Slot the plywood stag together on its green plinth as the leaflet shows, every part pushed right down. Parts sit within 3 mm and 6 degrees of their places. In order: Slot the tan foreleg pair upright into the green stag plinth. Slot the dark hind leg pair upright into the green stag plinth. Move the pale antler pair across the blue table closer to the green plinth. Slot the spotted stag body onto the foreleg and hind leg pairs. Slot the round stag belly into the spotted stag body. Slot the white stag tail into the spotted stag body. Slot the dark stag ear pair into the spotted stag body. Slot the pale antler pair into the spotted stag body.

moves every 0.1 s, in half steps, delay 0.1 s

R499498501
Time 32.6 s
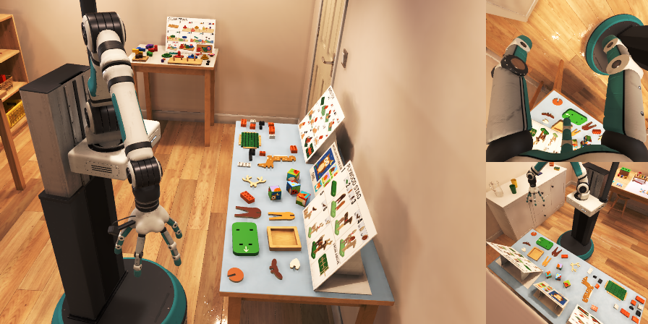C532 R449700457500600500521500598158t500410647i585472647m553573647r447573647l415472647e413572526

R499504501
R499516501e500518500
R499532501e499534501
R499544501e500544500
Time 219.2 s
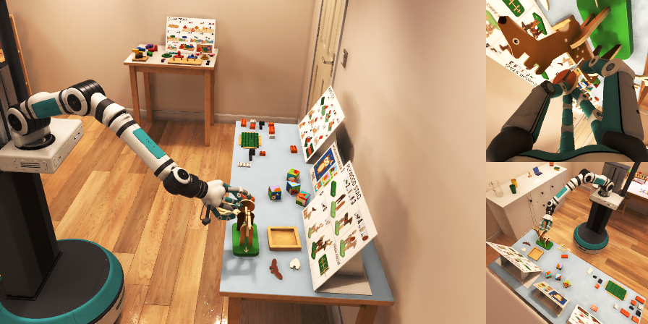C532 R510718535581553526476490596007t500493646i548484646m507512650r493512651l452484646e380635559

hold
R497496500
hold
hold
hold
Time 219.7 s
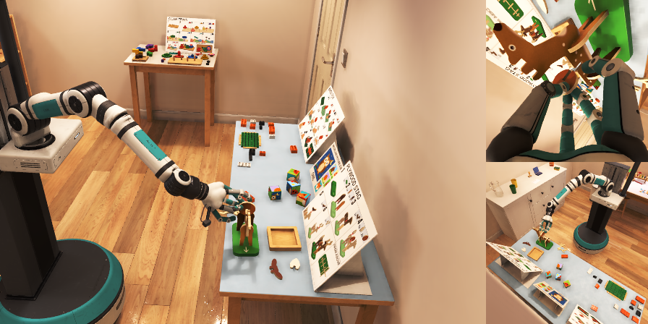C532 R510720535581553525477489597007t500493646i548484646m507512650r493512651l452484646e381636559

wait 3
R500502503506496500500
R500506503511492500500
R500512500507492502500
R499514499
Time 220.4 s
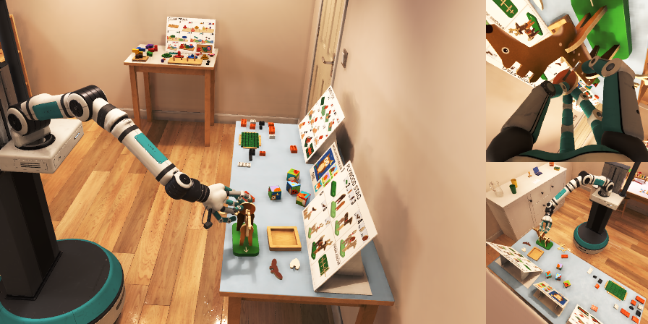C532 R511721535580552531473485595007t500493646i548484646m507512650r493512651l452484646e382638558

R497516503
R497516503
R499514501
R497514500
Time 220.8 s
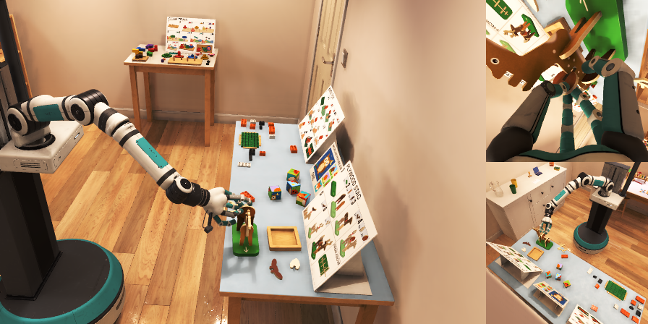C532 R511725535579552532472484595007t500493646i548484646m507512650r493512651l452484646e383641557

R497516500
R499516501
R499516501
R499514501
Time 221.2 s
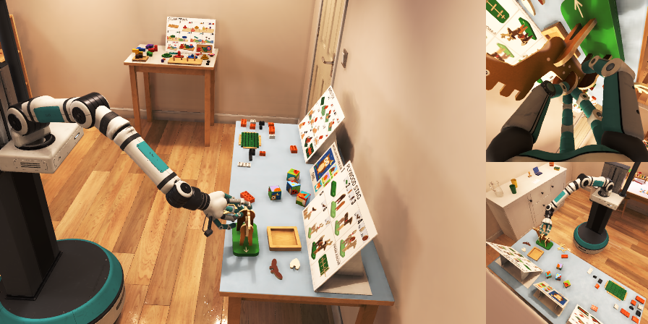C532 R511730535579552532472484595007t500493646i548484646m507512650r493512651l452484646e384645556

R497514500
R497514500
R497516500
R499514501
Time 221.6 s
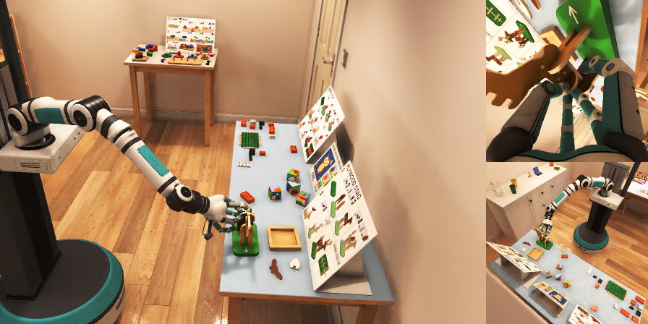C532 R511733535579552532472484595007t500493646i548484646m507512650r493512651l452484646e384646556

R499508501
R499502501
hold
hold
hold
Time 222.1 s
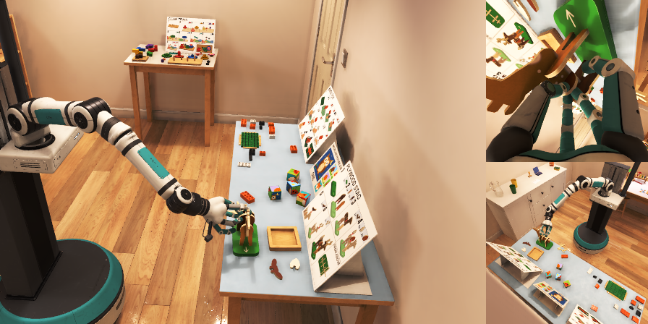C532 R511734535579552532472484595007t500493646i548484646m507512650r493512651l452484646e384648556

Rt500491500m505505501r495505501
hold
Rt500491500m505505501
Rt500494500m505505500r496505500
R497496500t500500501m504505500r496505500
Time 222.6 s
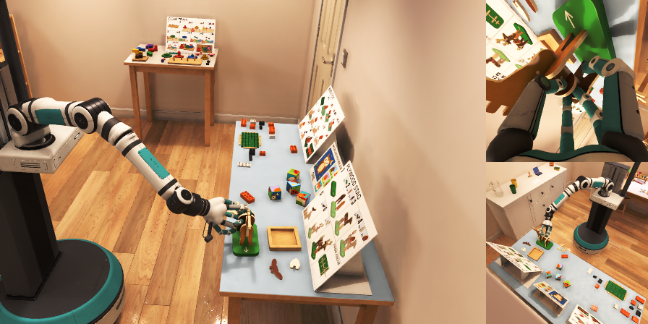C532 R511735535579552532472484595020t500485646i548484646m511516651r489516651l452484646e385648556

Rm504506500r496505500
Rm504505500r496505500
Rt500502500m502503499r497504499
Rr498502499
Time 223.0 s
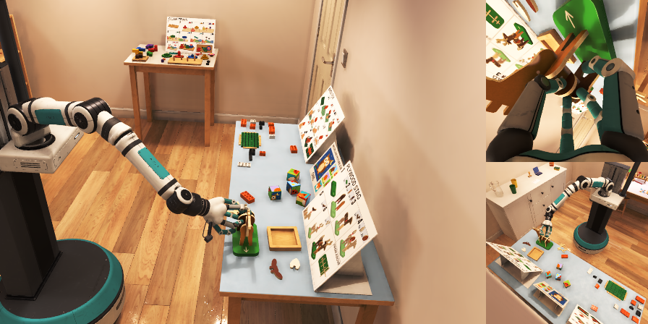C532 R511735535579552532472484595030t500485647i548484646m516522651r484522651l452484646e384648556

Rm500499498r500500498
Rm499498498r501498498
Rm498498497r502497497
R496494501m498498498
R484474498
